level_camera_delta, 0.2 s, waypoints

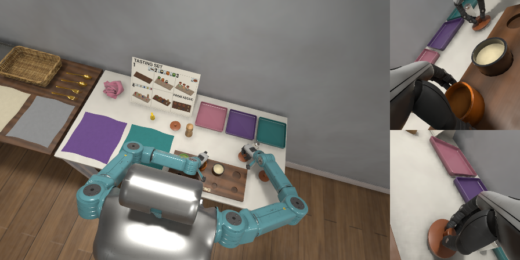R 419 1197 457, 0 100 0, -26 0 97, 12, tips 15 32 124, 21 59 125, 4 60 125. L 147 1183 390, 0 100 0, -57 0 -82, 86, tips 15 4 124, 21 -97 126, 4 -97 126. Base. Camera 2051, 9 89 46, 100 -10 0

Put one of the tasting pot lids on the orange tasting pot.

R500500500500500500488t501516494i499491496m500496498 L500500500500500500499t500500500i500500500m500500500 B500500500
